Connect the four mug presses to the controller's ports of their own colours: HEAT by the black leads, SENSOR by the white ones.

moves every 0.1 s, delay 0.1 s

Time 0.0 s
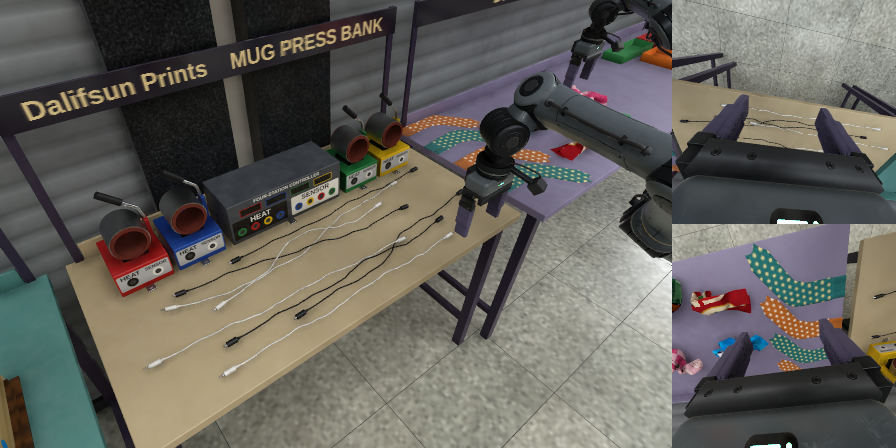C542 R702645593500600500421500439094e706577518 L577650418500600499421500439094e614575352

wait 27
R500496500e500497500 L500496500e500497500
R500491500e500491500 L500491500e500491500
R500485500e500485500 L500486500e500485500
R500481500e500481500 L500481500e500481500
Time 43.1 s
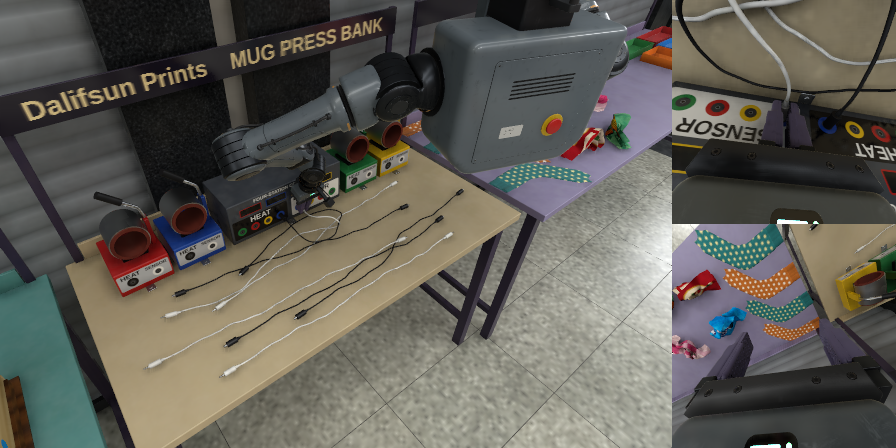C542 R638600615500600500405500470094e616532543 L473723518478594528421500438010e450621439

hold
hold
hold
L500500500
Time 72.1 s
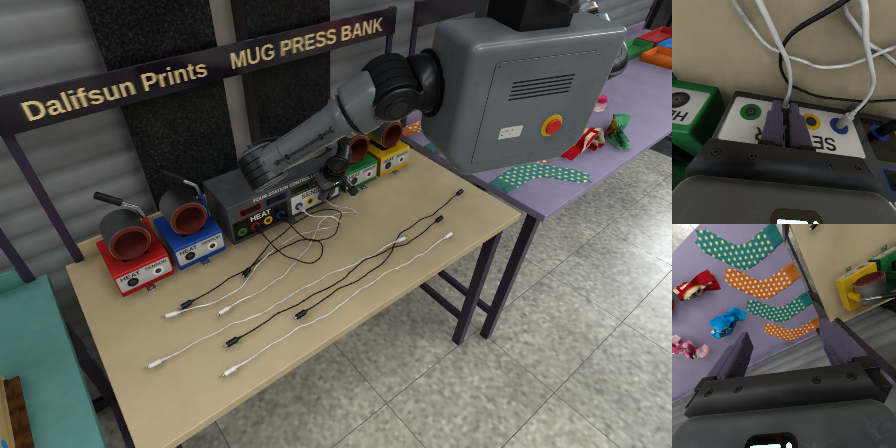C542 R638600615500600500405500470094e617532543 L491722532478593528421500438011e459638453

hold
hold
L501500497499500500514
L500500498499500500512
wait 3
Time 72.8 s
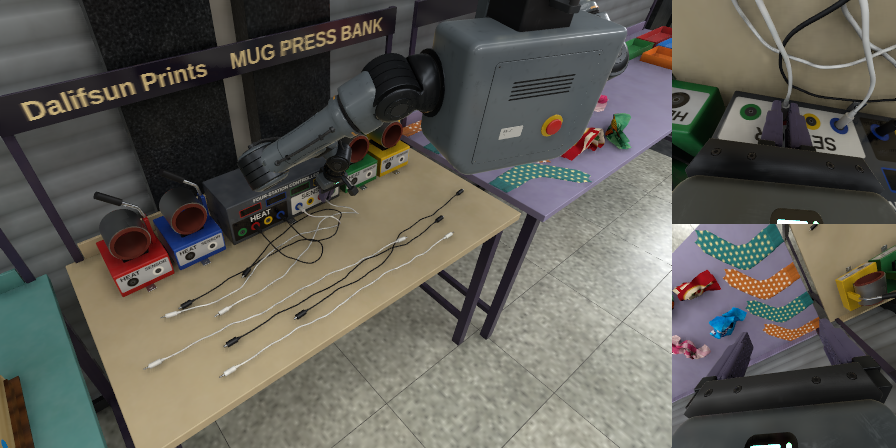C542 R638600614500600500405500470094e617532543 L491722532478593528421500438011e459638453

hold
hold
hold
hold
L502494497
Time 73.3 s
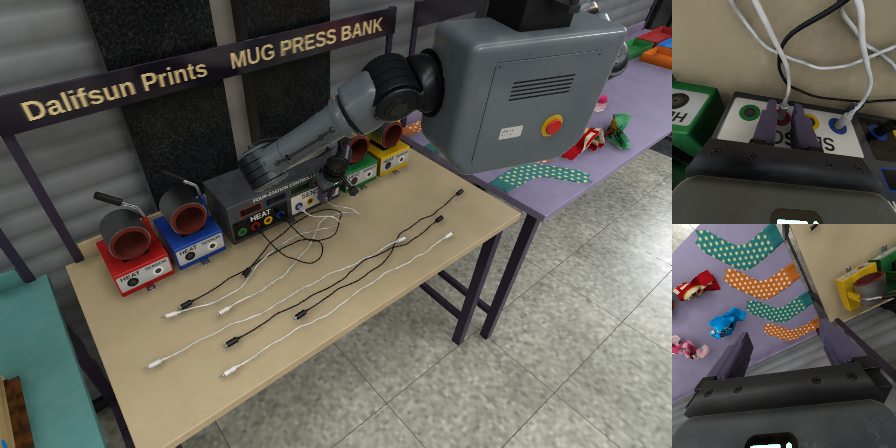C542 R638600614500600500405500470094e617532543 L491722532478594527421499438023e459638453

L502488493
L498482485
L494478477499500499500e487481487
L488482473
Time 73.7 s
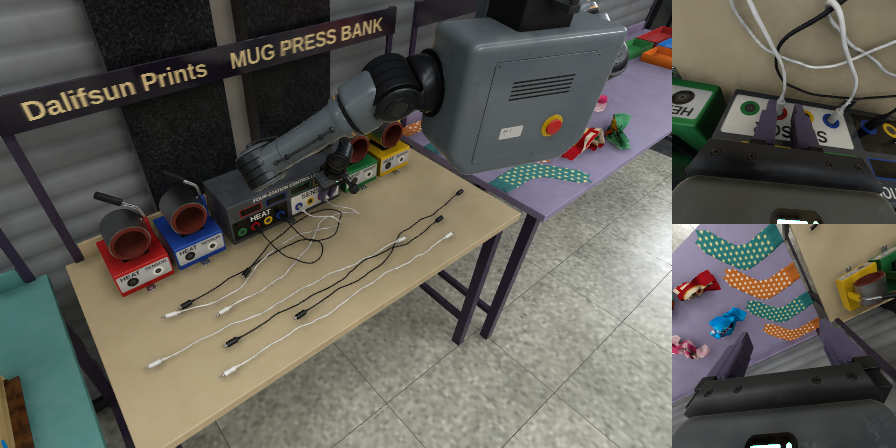C542 R638600614500600500405500470094e617532543 L491717528478593528421500438023e458636451

L484489475
L486495482499500499500
L490498489
L495499496
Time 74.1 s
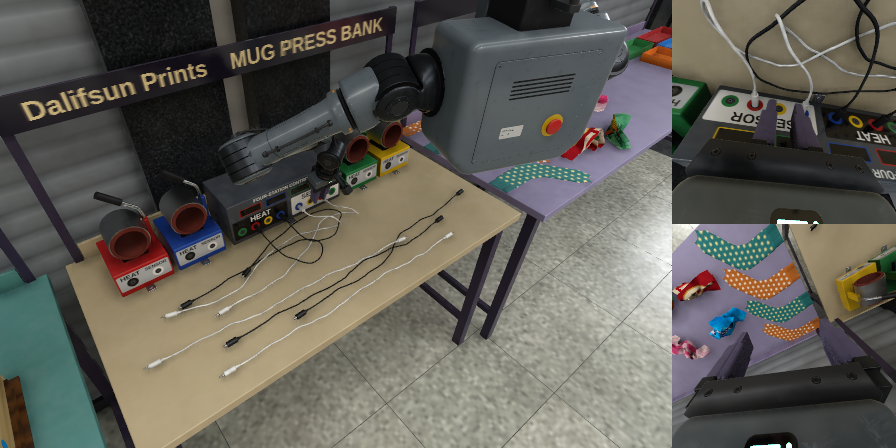C542 R638601614500600500405500470094e616532543 L485712518479594526421500438023e452626443

hold
L500500500
hold
hold
Le503506495
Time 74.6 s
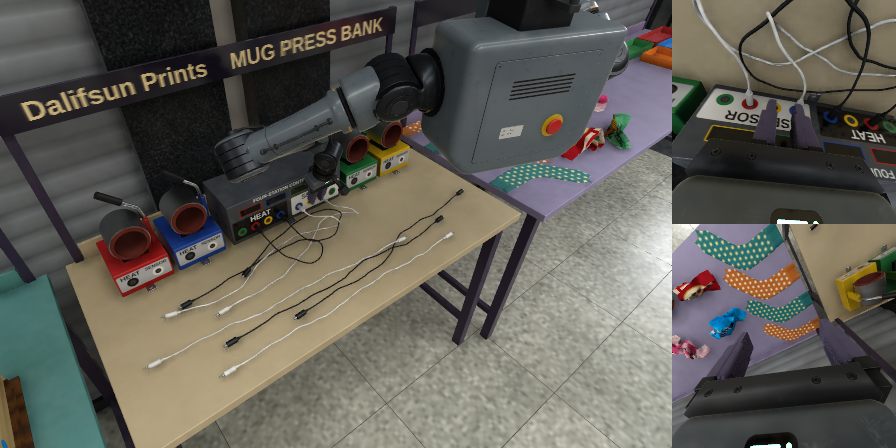C542 R638600614500600500405500470094e616532543 L484711517479594526421500438023e451624441

Le507513490
Le510517488
Le512519487
Le514520486
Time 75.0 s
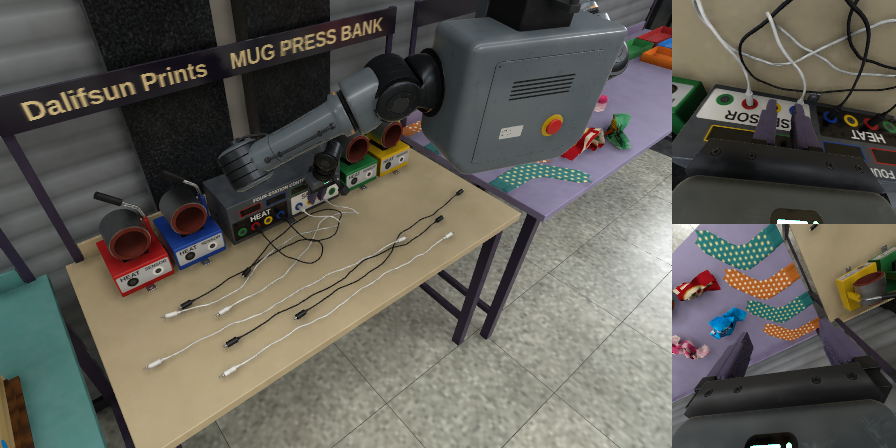C542 R638600614500600500405500470094e616532543 L484711517479594526421500438023e454628438

Le516521486
Le519523486
Le522525487
Le525526487
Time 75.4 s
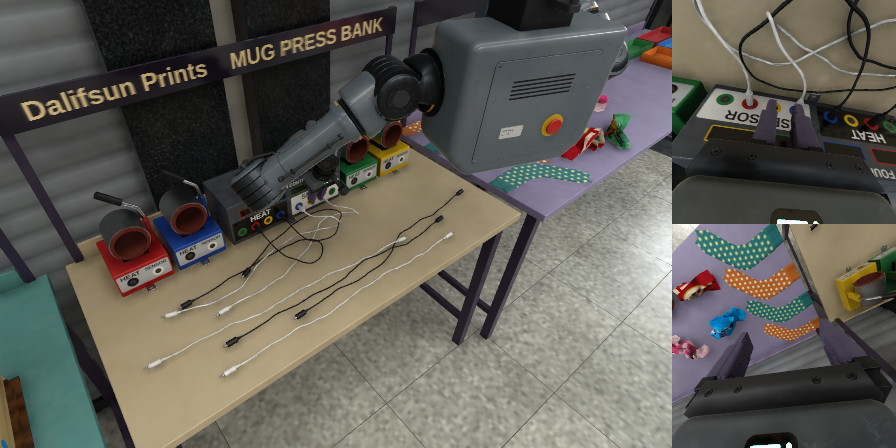C542 R638600614500600500405500470094e616532543 L484711517479594526421500438023e461638432

Le528527488
Le530527490
Le533527492
Le536526494
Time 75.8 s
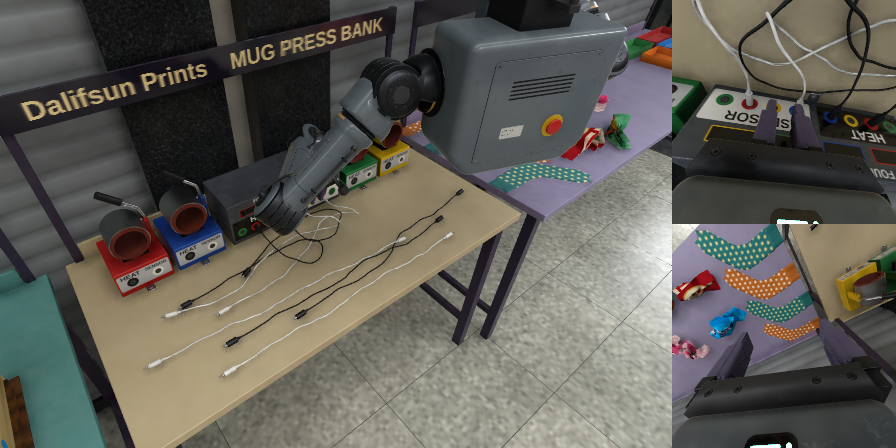C542 R638600614500600500405500470094e617532543 L484711517480594526421500438023e473649427

Le538525496
Le540523498
Le540521500
Le527514502
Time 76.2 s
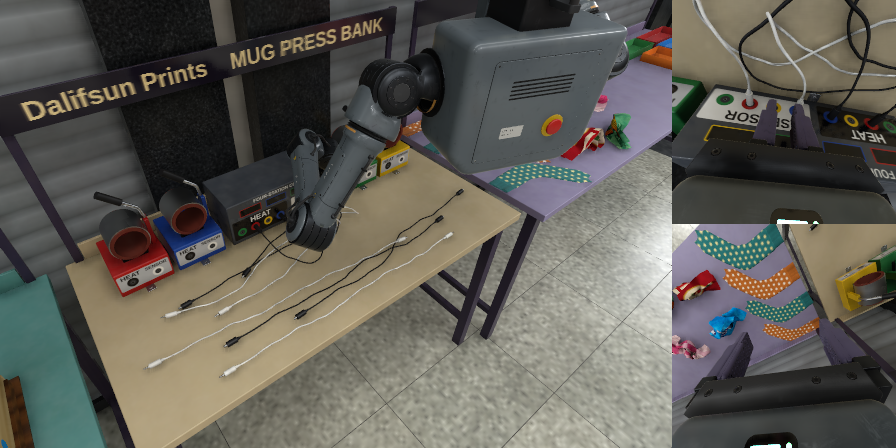C542 R638600614500600500405500470094e616532543 L484711517480594526421500438023e490660425

hold
L499500500
L499500500
hold
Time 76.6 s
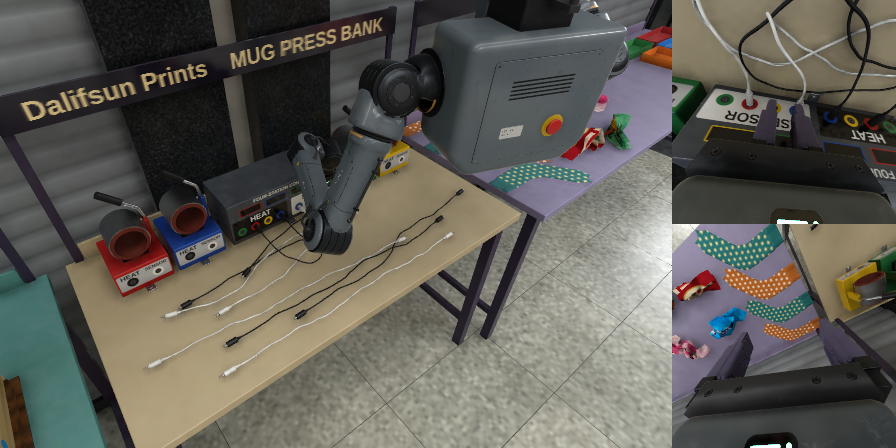C542 R638600614500600500405500470094e616532543 L484712517479594526421500438023e497664425

L500500500
L496500496e493496496
L492499490500498500500e483489490
L484498481499495500500e474481483
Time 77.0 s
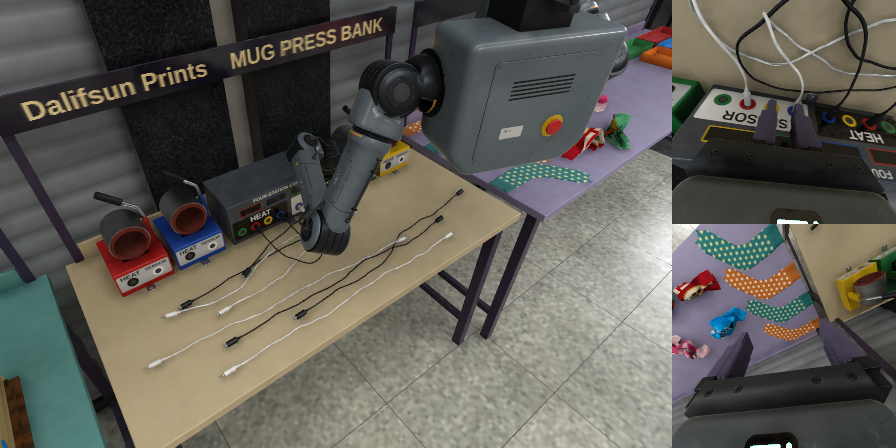C542 R639600614500600500405500470094e617532543 L483712515479594526422500438023e495663424

L478498474499494499500e468472477
L474498468499492499500e464462470
L471498464499491499500e462453467
L470498463499490499500e471454468
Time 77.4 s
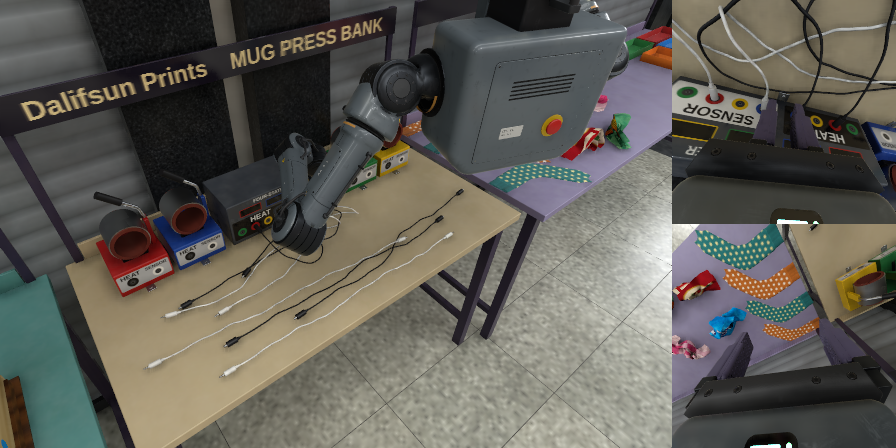C542 R638600614500600500405500470094e617532543 L472711503477595522429499429023e482651414

L470498464499490499500
L471498464499489498500
L469499463499488498500
L468499463499488499500e518492475
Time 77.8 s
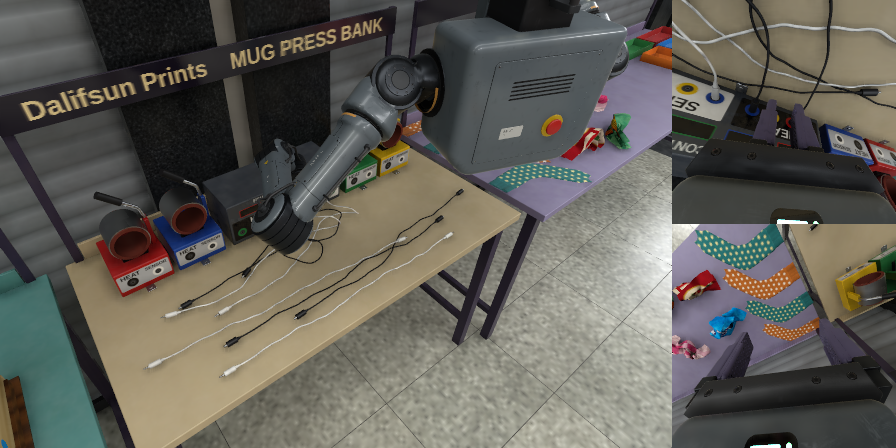C542 R638600614500600500405500470094e617532543 L459710486477596517442500419023e476636401

L469499463499488500500
L471501463499487500500
L470501464500486500500
L470501464500485499500
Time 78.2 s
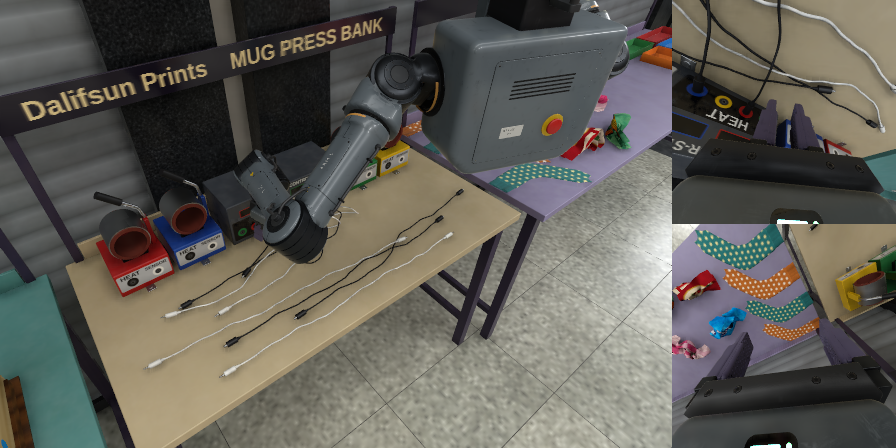C542 R638600614500600500405500470094e616532543 L445710470475596511459499409023e483632391

L471501464499485499500
L470500466499485500500
L468501466500484500500
L468502466500484500500
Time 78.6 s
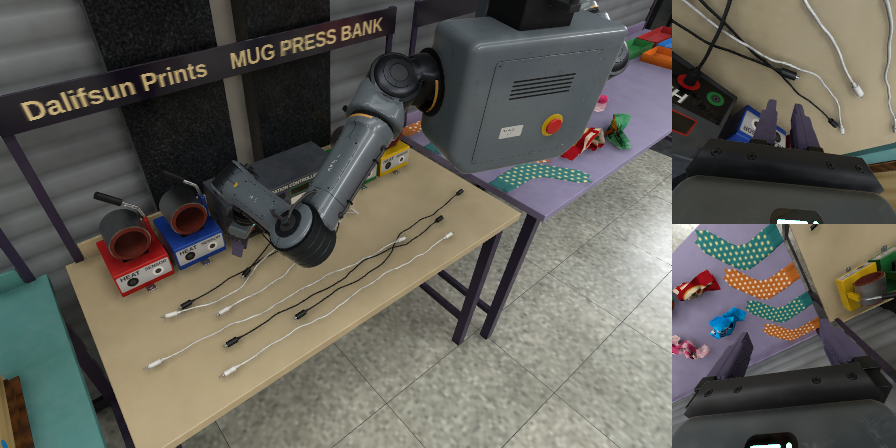C542 R638600614500600500405500470094e616532543 L432710454474596505481500402023e487630387

L468502465499484500500
L467502466500484499500
L467502467500485500500e492496502
L467503467500486500500
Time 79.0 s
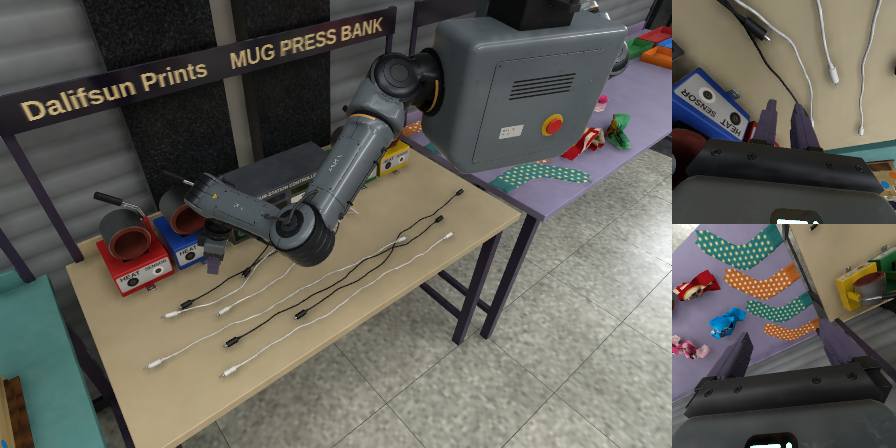C542 R638600614500600500405500470094e616532543 L417711438475597499506500400023e487630387

L467504466500486500500
L468509468500486500500
L468515470499486501500
L473520477499489501500
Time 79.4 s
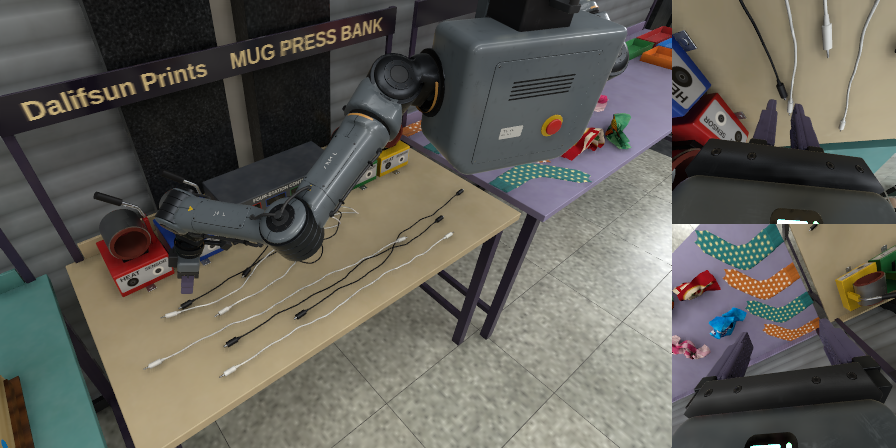C542 R638600614500600500405500470094e617532543 L403715423476597493527500404023e482629389

L479522483500492500500
L487519490500495500500
L493513496
L498507499499499501500
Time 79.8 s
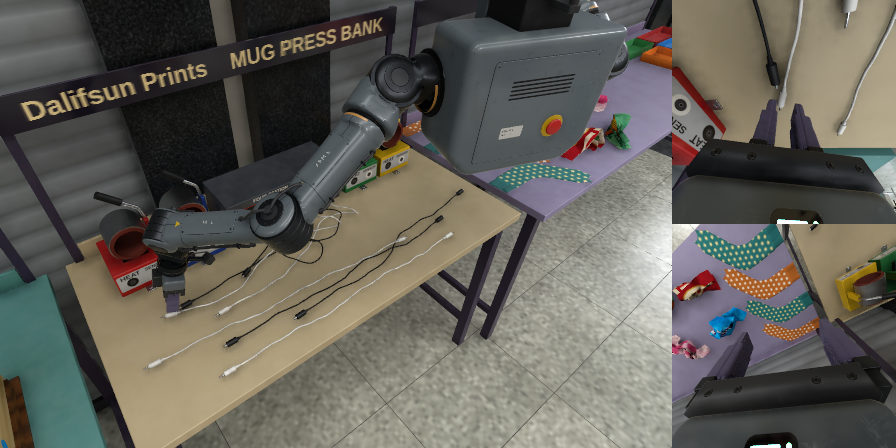C542 R638600614500600500405500470094e617532543 L395723417477597490538500407023e477631396

hold
hold
hold
hold
L500503501
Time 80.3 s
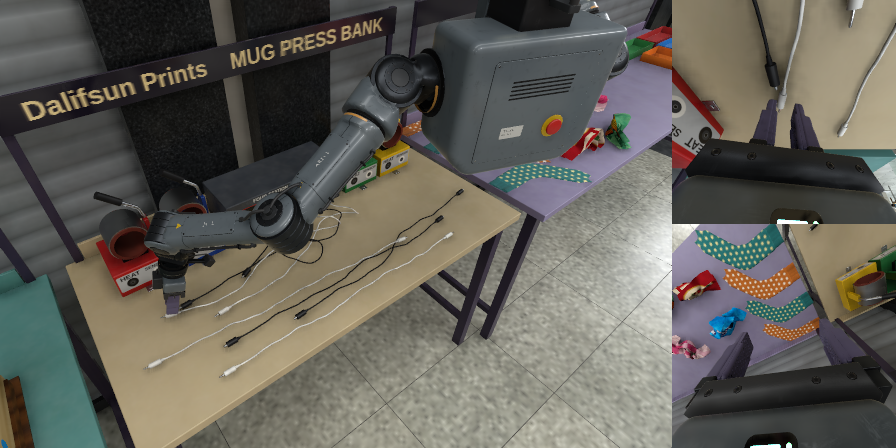C542 R638600614500600500405500470094e616532543 L394724417476597490538499408023e476632396

L499505501
L498508501
L498510500501500500500
L498512501
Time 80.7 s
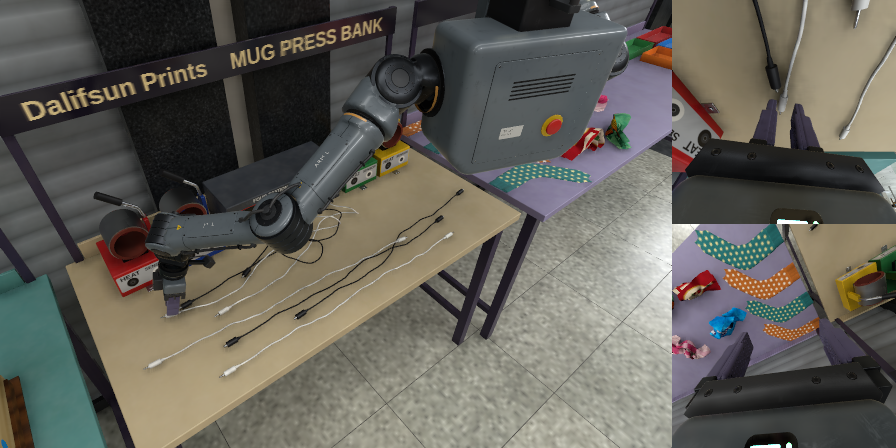C542 R638600614500600500405500470094e617532543 L394726417476597490538499408023e476632397

L498511500
L498508501
L499505501
hold
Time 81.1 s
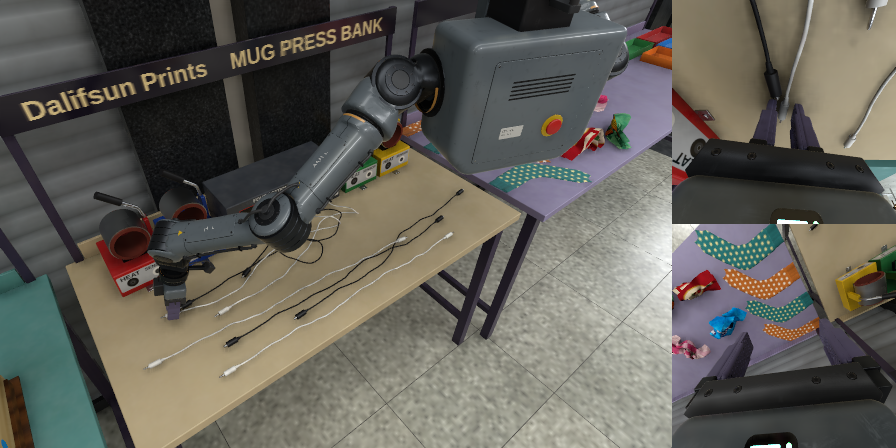C542 R638600614500600500405500470094e616532543 L393731417477597490538500408023e475634400

hold
L500500500500500499477
L500500500
hold
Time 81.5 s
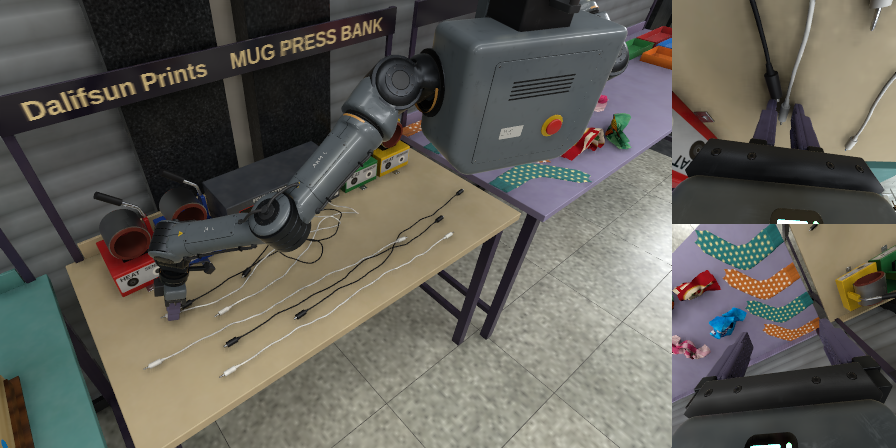C542 R638600614500600500405500470094e616532543 L393732417477597490538500408023e475634400

hold
hold
hold
hold
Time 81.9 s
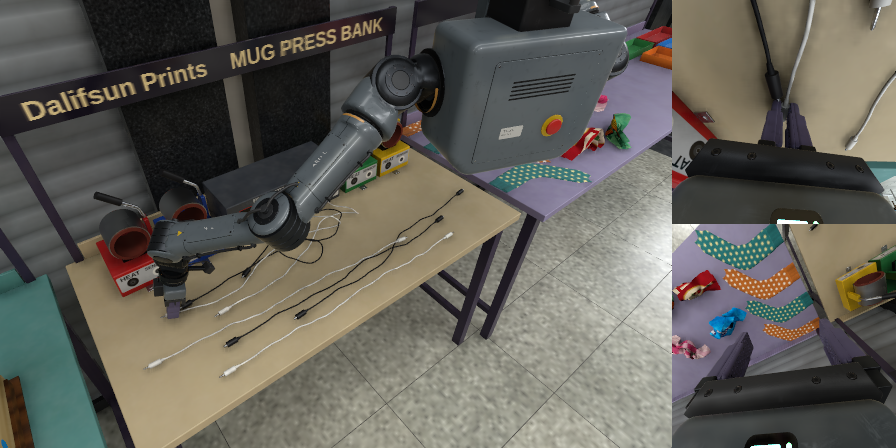C542 R638600614500600500405500470094e617532543 L393731417477597490538500408011e474634401

hold
hold
hold
L500495500
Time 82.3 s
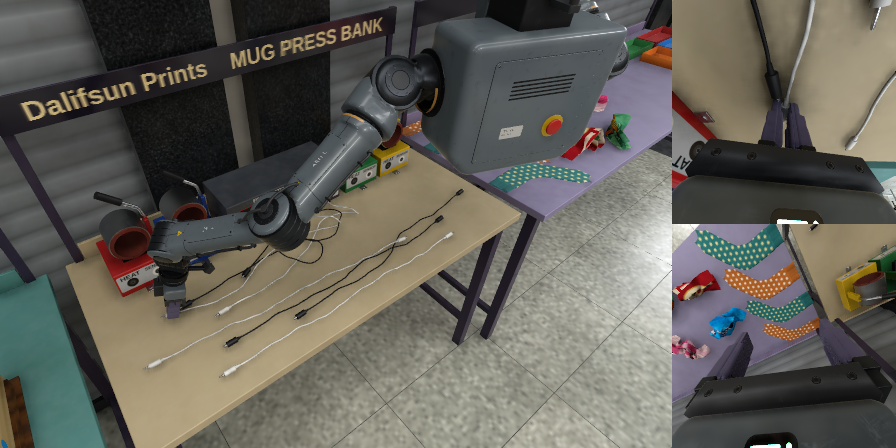C542 R638600614500600500405500470094e617532543 L393731417477597490538500408011e474634401

L500488499500501500500
L501479499500502500500e502488488
L503472500500504500500
L507467502500507500500
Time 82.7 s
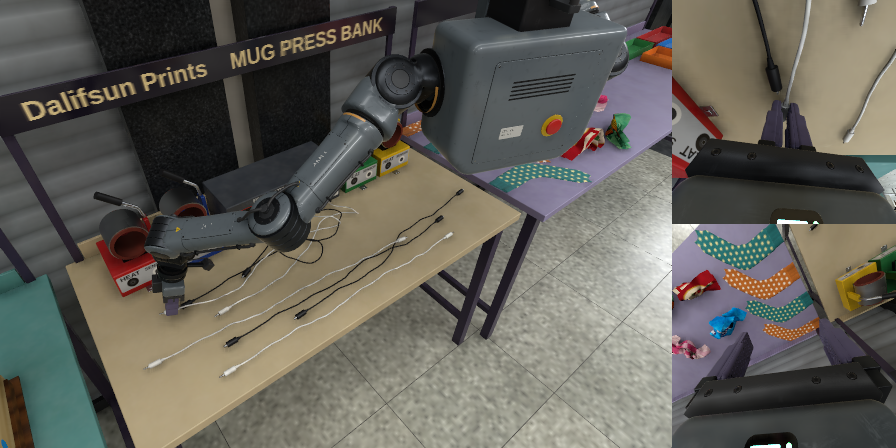C542 R638600614500600500405500470094e617532543 L393726417477597491537500407011e475632398

L513466504500510500500
L519472506500513500500e518498483
L523480508500515500500
L526489510500516499500e521502486
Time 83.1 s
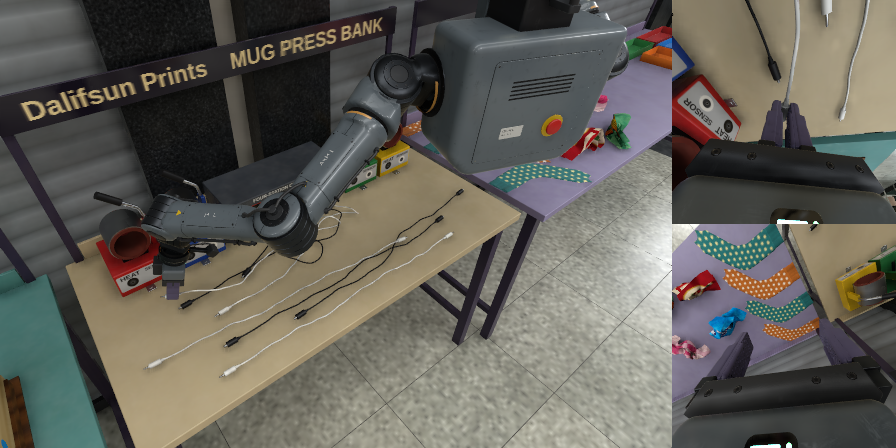C542 R638600614500600500405500470094e617532543 L398712419475597494523500403011e481628389

L526495510500517499500e522507489
L526498511501517500500e524511492
L526500511501517500500
L524501511500517500500
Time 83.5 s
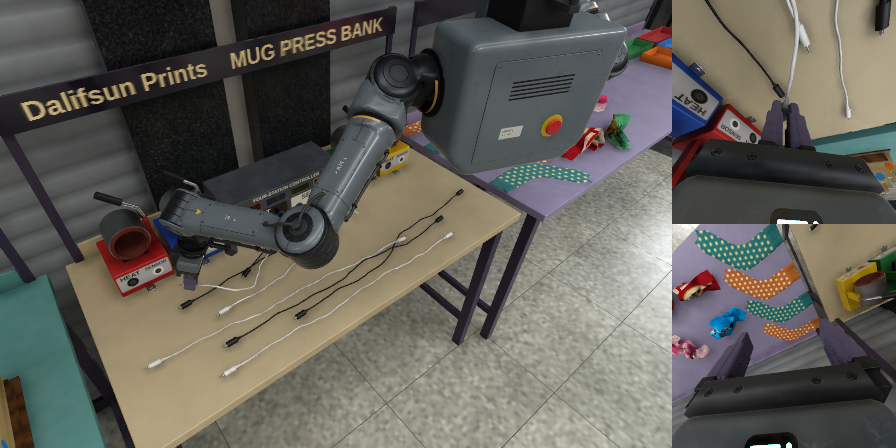C542 R638600614500600500405500470094e616532543 L410708423475597501497500400011e491630384

L521502510500517500500
L518503510500517500500e515507497
L518504509500517500500e516513501
L517504510500516500500
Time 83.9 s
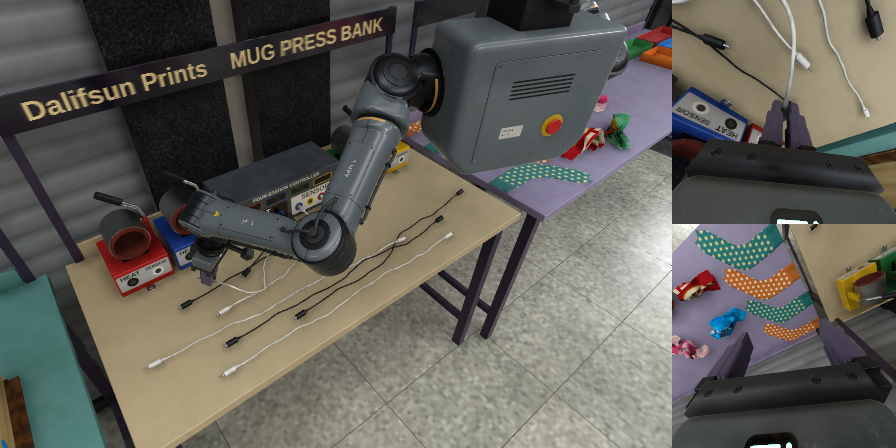C542 R638600614500600500405500470094e616532543 L420709428476597507471500404011e498631381

L515504510500516500500
L514505511501517499500
L514507512501517499500
L513508514500516500500e506509504
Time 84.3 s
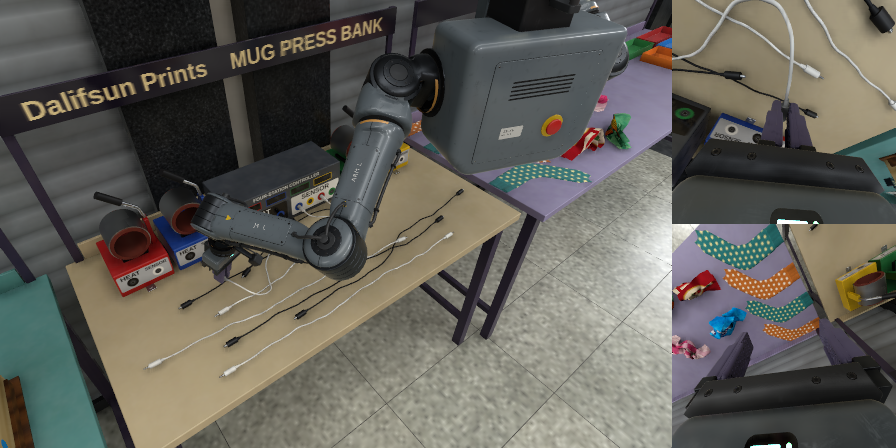C542 R638600614500600500405500470094e617532543 L427711433479597514447500415011e502633381

L510509516500516500500e505516509
L503512523500516500500
L495513528500514500500
L486511530500509500500
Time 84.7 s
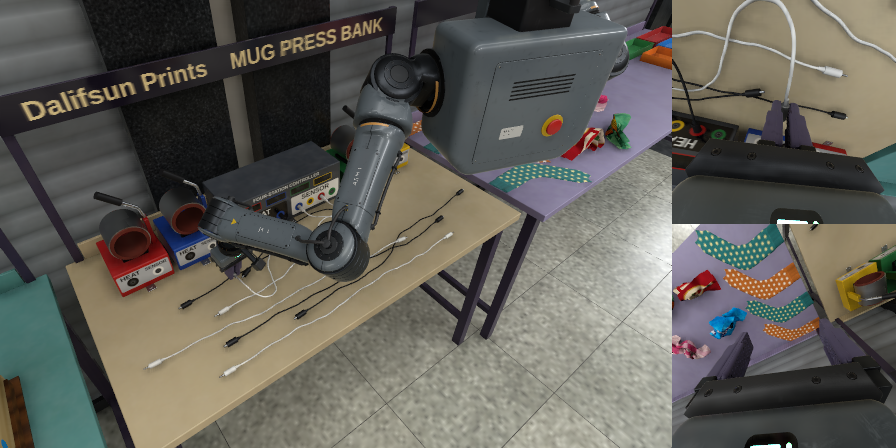C542 R639600614500600500405500470094e617532543 L431716441483597519428501431011e502637384

L481510530500504500500
L479509531500502500500
L479507531e471502522
L480504527
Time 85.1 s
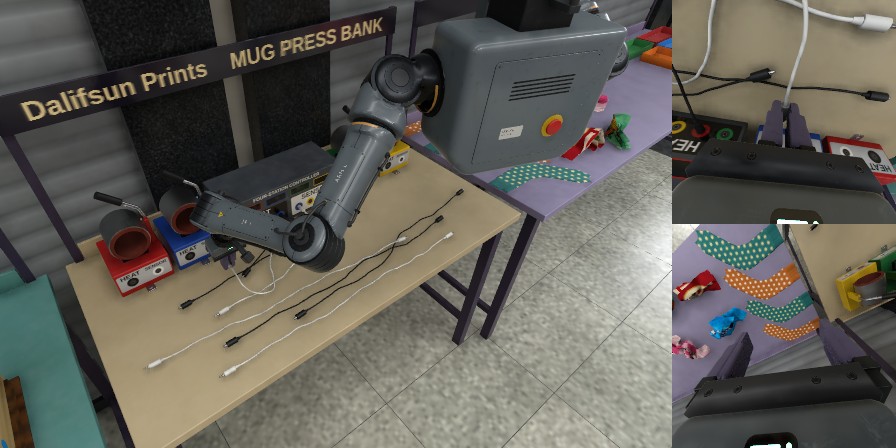C542 R638600614500600500405500470094e617532543 L423721454485597520422501438011e490640393

L483503522
L488503516
L493502511
L496500505
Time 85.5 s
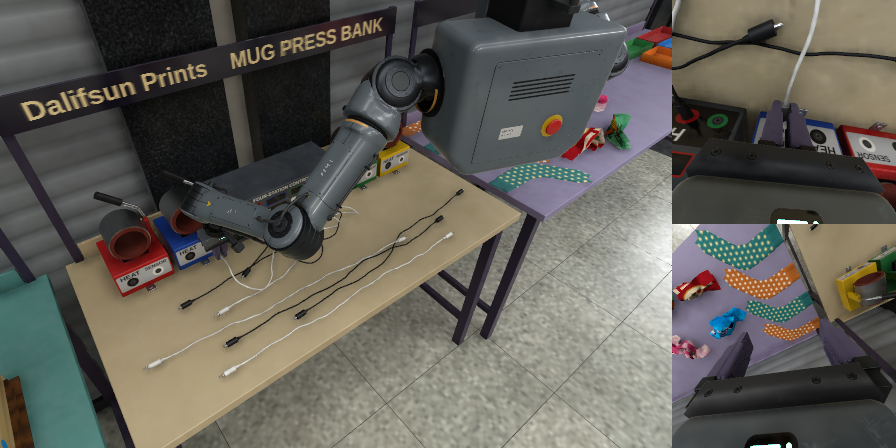C542 R638600614500600500405500470094e617532543 L416723465485597520422501438011e480641401

L499500501
L500500500500501500500
hold
L500500500
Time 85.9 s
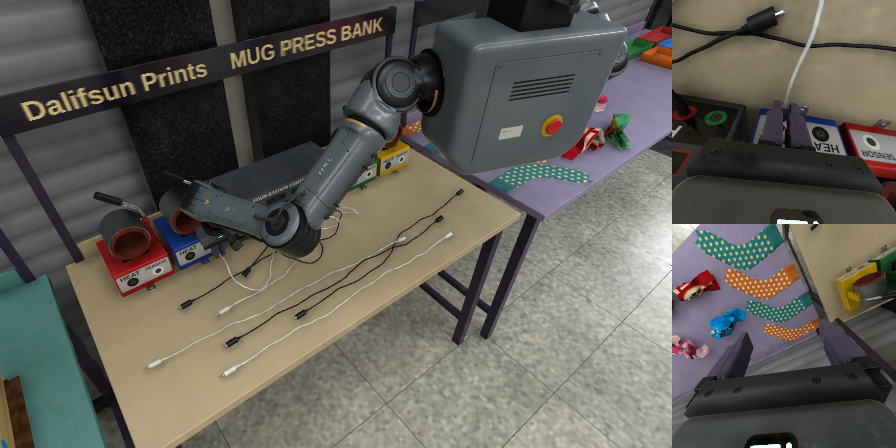C542 R638600614500600500405500470094e617532543 L415723466485597520421501439011e479641402

hold
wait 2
L499501501499500501500
L498503503
L497502504
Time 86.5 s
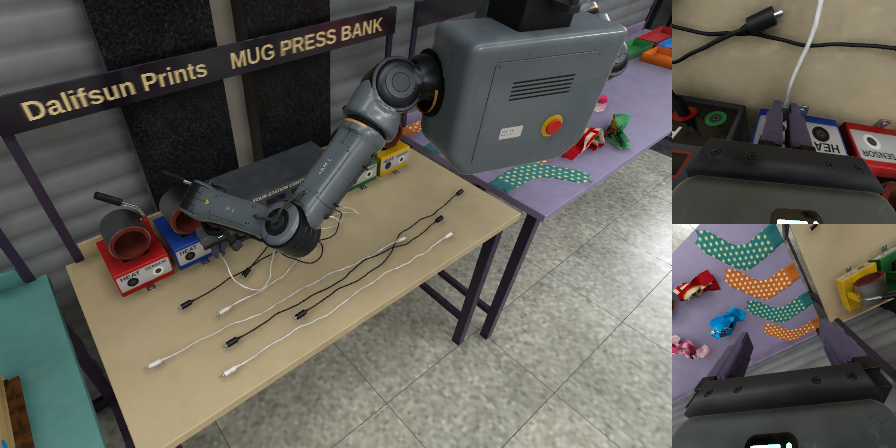C542 R638600614500600500405500470094e617532543 L415723466485597520421500439011e479641402

L497501504
L497500503
L497500503
L497500504500499500500
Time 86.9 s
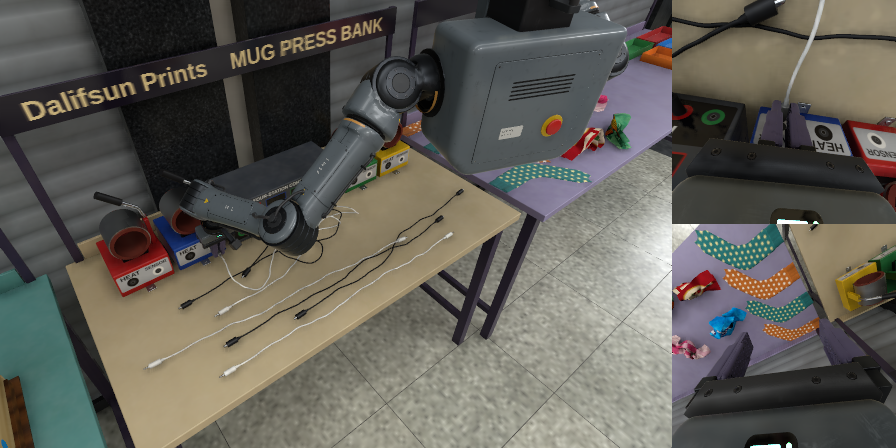C542 R638600614500600500405500470094e617532543 L413724468484597520421499439011e478641404

L496500505
L495500506
L494499507
L493498508501500501500
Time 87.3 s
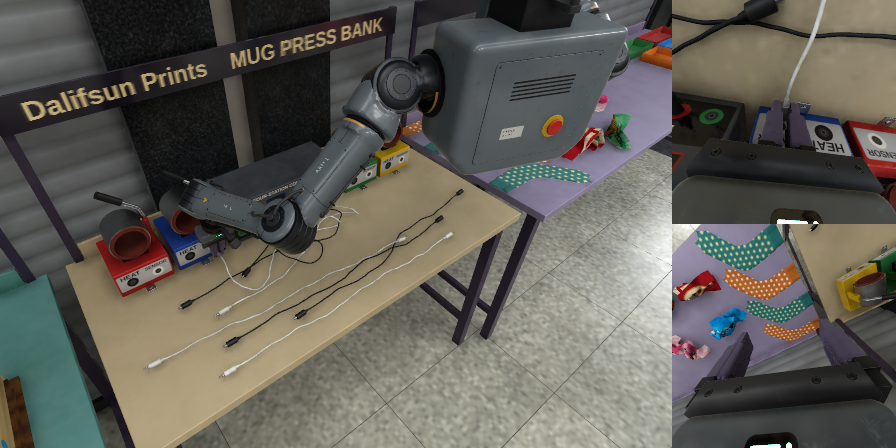C542 R639601614500600500405500470094e617532543 L413724468485597518421500438011e477641405

L492497510
hold
hold
hold
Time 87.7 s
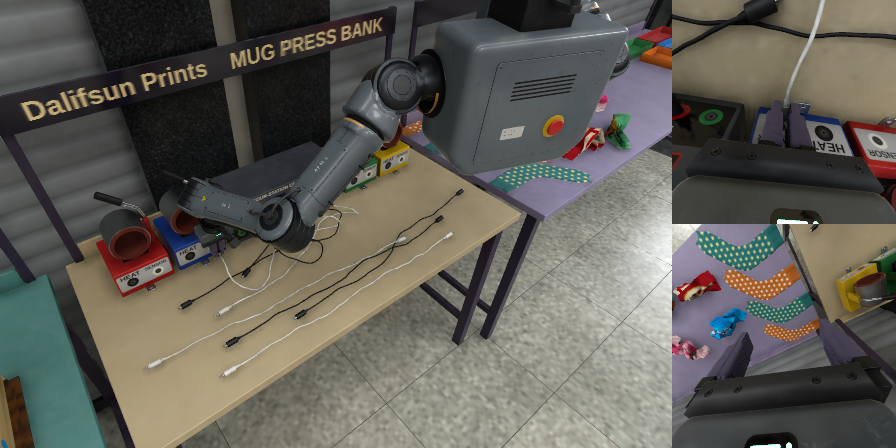C542 R639601614500600500405500470094e617532543 L413724468486597517421499438011e476641406

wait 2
L494497507
L496498504
L499499501
L503500497
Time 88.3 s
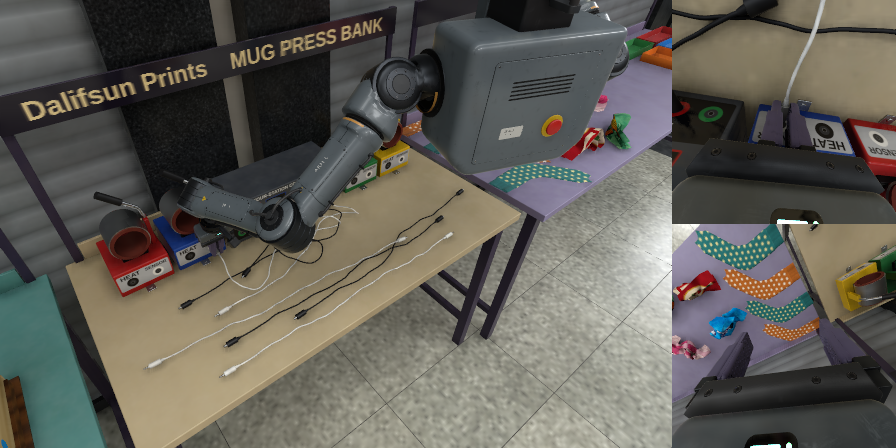C542 R638600614500600500405500470094e617532543 L412724469485597519421499438011e476641406

L504499496
L503499497
L501499498
hold
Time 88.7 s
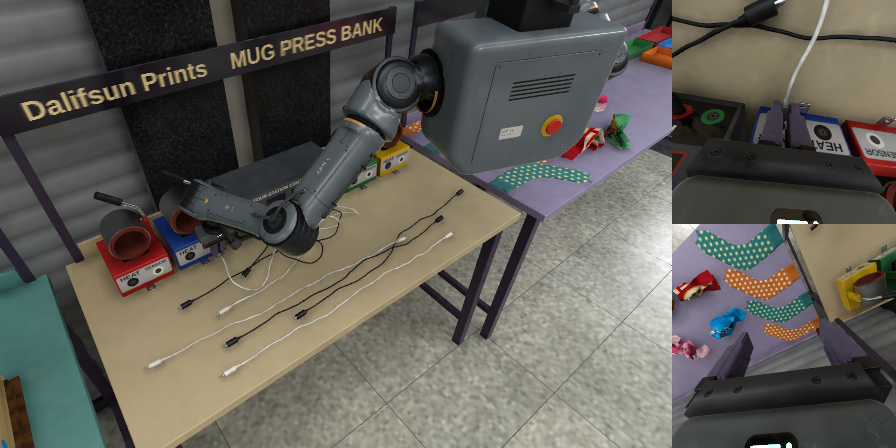C542 R638600614500600500405500470094e617532543 L414723467484597519421499438011e478641404

hold
hold
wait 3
L500500500499500499500
L500500501498500498500
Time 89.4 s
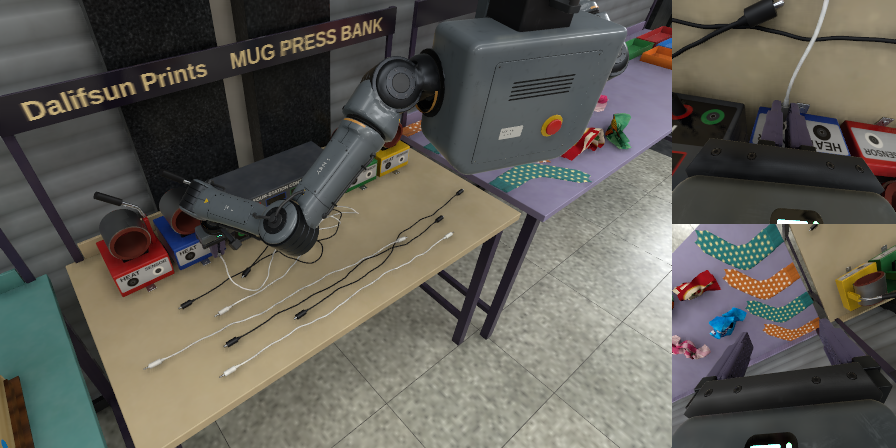C542 R638600614500600500405500470094e617532543 L414723467484597519421499438011e478641403

L500500501497500497500
L500500501497500498500
L500500500498500499500
hold
